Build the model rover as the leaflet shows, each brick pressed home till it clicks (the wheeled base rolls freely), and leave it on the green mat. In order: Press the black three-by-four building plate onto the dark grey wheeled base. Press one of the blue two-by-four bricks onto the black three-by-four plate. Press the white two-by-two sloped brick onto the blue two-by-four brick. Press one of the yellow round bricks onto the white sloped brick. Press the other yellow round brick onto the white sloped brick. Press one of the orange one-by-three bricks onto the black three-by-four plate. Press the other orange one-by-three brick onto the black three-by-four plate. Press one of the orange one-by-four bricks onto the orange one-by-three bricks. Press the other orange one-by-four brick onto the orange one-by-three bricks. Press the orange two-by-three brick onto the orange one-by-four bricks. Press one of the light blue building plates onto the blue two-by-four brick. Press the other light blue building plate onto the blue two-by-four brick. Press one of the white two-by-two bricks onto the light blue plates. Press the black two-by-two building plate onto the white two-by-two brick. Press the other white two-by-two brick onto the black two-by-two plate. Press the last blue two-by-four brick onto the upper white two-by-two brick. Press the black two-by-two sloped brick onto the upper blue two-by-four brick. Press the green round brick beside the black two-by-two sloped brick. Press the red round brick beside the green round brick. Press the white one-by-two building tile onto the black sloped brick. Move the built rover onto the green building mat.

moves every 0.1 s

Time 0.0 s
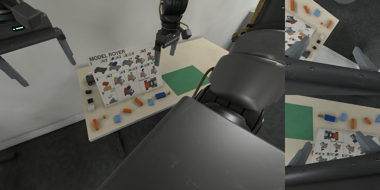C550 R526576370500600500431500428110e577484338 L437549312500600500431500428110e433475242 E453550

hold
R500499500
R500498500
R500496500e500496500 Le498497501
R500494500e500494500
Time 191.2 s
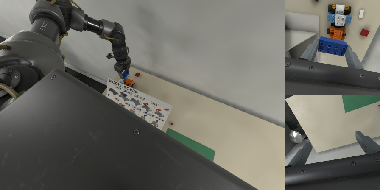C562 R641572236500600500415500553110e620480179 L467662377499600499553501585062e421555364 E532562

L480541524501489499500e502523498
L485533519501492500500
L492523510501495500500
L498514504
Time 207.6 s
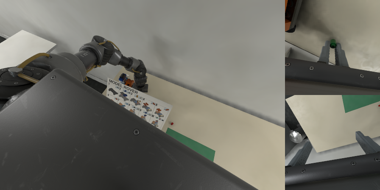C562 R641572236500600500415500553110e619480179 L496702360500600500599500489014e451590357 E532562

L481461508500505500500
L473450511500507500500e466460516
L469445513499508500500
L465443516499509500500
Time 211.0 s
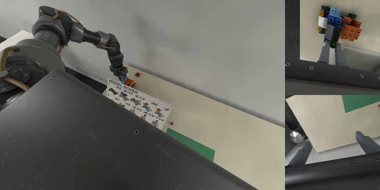C562 R641572236500600500415500553110e620480180 L460673377500600500591500458014e416565361 E532562

hold
hold
hold
hold
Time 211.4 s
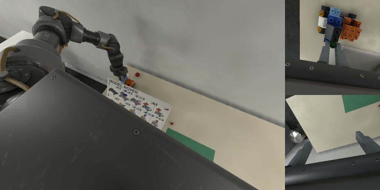C562 R641572236500600500415500553110e620480180 L460673377500600500591500458014e416565361 E532562

hold
L499504501
L500501500
L500499500
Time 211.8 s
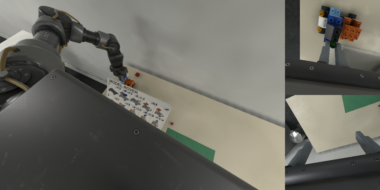C562 R641572236500600500415500553110e620480179 L460673377500600500591500458014e416565361 E532562

L500498500
L500497499
hold
hold
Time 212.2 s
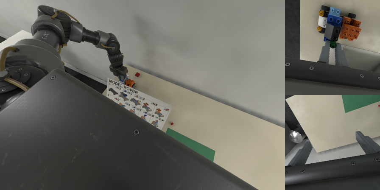C562 R641572236500600500415500553110e620480179 L460673376500600500591500458014e415564361 E532562

hold
hold
hold
hold
L499502500
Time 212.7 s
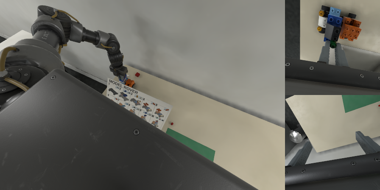C562 R641572235500600500415500553110e620480179 L460673376500600500591500458014e415564360 E532562

L499504500
L500504500
L501502501
hold
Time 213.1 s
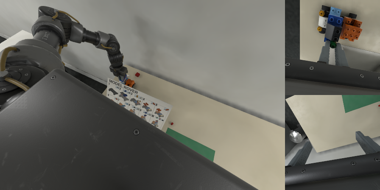C562 R641572236500600500415500553110e620480180 L460673377500600500591500458014e416565361 E532562

L501503501
L500504501
L500505500
L499506501
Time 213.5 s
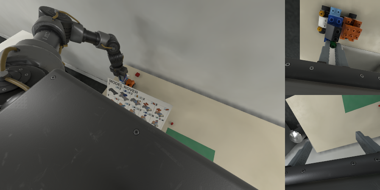C562 R641572236500600500415500553110e620480180 L460673377500600500591500458014e416565361 E532562

L499507501
L499507501
hold
hold
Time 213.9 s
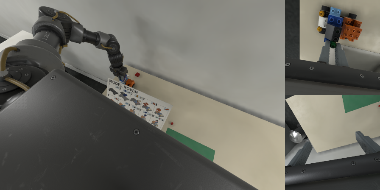C562 R641572236500600500415500553110e620480180 L460673377500600500591500458014e416565361 E532562

hold
hold
L499504500500500500500
L500501500
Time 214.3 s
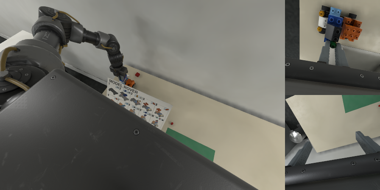C562 R641572236500600500415500553110e620480180 L460673377501600500591500458014e415565361 E532562

L500499500
L500498500
L500497499
L501498498
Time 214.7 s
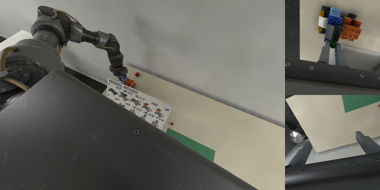C562 R641572235500600500415500553110e620480179 L460673376500600500591500458014e415564360 E532562

hold
hold
hold
hold
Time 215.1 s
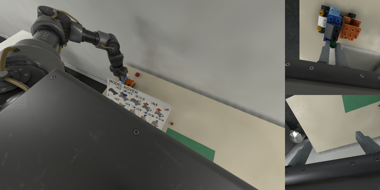C562 R641572236500600500415500553110e620480179 L460673376500600500591500458014e415564360 E532562

hold
L499501500
L499503501
hold
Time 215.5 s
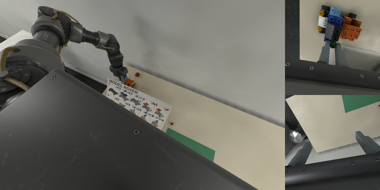C562 R641572236500600500415500553110e620480179 L460673376500600500591500458014e415565360 E532562

L501502502
L501502502
L501503501
L500504500
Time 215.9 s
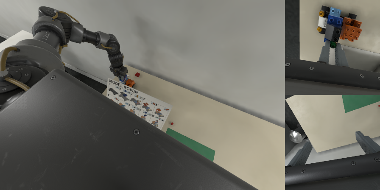C562 R641572236500600500415500553110e620480180 L460673377500600500591500458014e416565361 E532562

L500505500
L499506500
L499507500
hold
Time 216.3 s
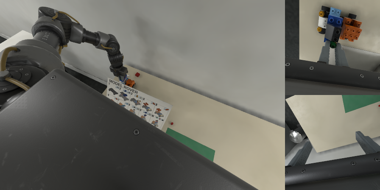C562 R641572236500600500415500553110e620480180 L460674377501600501591499458014e415565361 E532562

hold
hold
L499503500500500500500
L499500500
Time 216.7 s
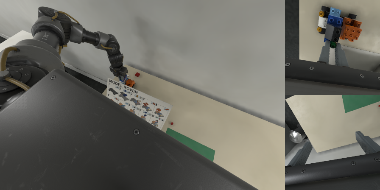C562 R641572236500600500415500553110e620480180 L460673377501600501591499458014e415565361 E532562

L499498500
L499497500
L500496498
hold
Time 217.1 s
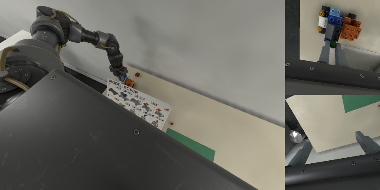C562 R641572236500600500415500553110e620480179 L460672376501600501591499458014e415564360 E532562

hold
hold
L500501500
hold
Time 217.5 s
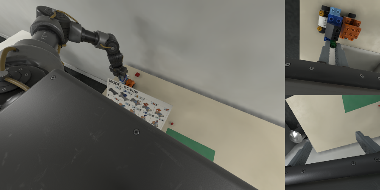C562 R641572235500600500415500553110e620480179 L460672376501600501591499458014e414564360 E532562

hold
L500501500
L501503500
L501504500
L500504501
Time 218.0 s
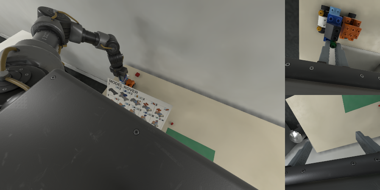C562 R641572236500600500415500553110e620480179 L460673376501600500591499458014e415565360 E532562

hold
L500503501
L501503502
L501504502
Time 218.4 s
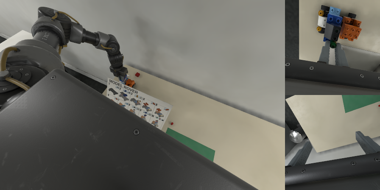C562 R641572236500600500415500553110e620480180 L460673376501600501591500458014e415565361 E532562

L501505502
L500507501
hold
L500508501
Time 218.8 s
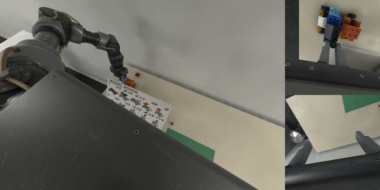C562 R641572236500600500415500553110e620480180 L461674377501600501591500458014e415565361 E532562

hold
hold
L499508501
L499506501
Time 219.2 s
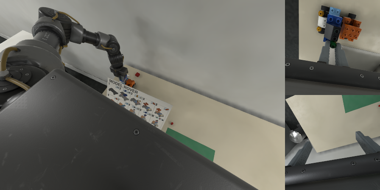C562 R641572236500600500415500553110e620480180 L461674377501600501591500458014e415565361 E532562

L500502500500500500500
L500499500
L500497500
hold
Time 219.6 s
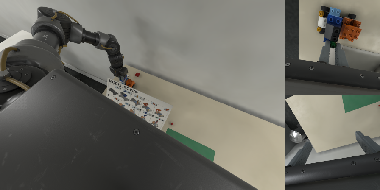C562 R641572235500600500415500553110e620480179 L461673376501600501591500458014e415565360 E532562

L500497499
hold
hold
hold
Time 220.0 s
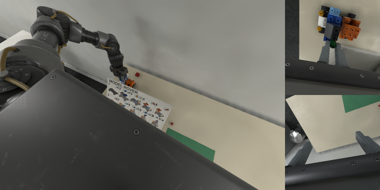C562 R641572236500600500415500553110e620480179 L461672376501600501591500458014e415565360 E532562

hold
hold
L499502500
L499503500
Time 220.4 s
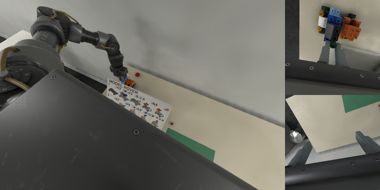C562 R641572236500600500415500553110e620480179 L460673376501600501591500458014e415565360 E532562

L500504501
L500503501
L500503501
L500503501
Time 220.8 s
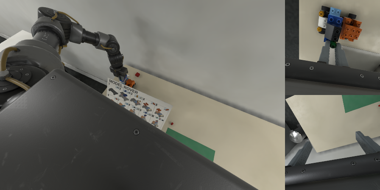C562 R641572236500600500415500553110e620480180 L460674376501600501591500458014e415565360 E532562

hold
L500504502
L500505501
L500507501
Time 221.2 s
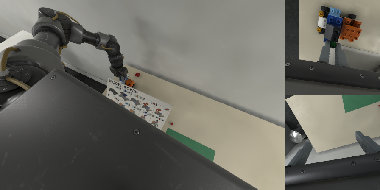C562 R641572236500600500415500553110e620480180 L461674376501600501591500458014e415566360 E532562

L500506500
L500504500
hold
hold
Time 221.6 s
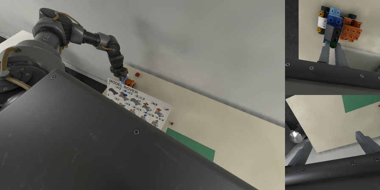C562 R641572236500600500415500553110e620480180 L461675377501600501591500458014e415566361 E532562

hold
hold
hold
hold
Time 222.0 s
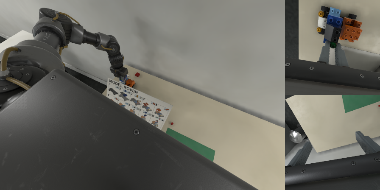C562 R641572236500600500415500553110e620480180 L461675376501600501591500458014e415566360 E532562

L499503500
L499501500
hold
L500501499500500500515
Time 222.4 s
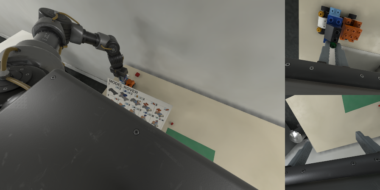C562 R641572236500600500415500553110e620480179 L460674376501600501591500458014e415566360 E532562

L500501499500500500507
hold
hold
L500498500e501496501
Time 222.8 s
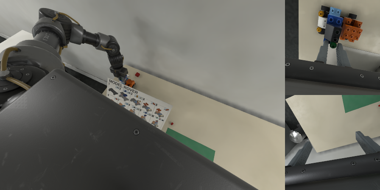C562 R641572236500600500415500553110e620480179 L460675376501600501591500458021e415566360 E532562

L500491500e498491501
L500482500
L500478500
L500479500500500500508
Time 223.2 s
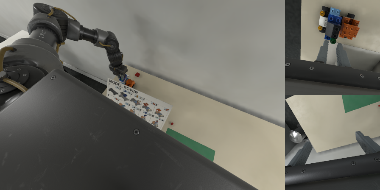C562 R641572236500600500415500553110e620480179 L460668376501600501591500458021e414562360 E532562

L500487500
hold
hold
hold
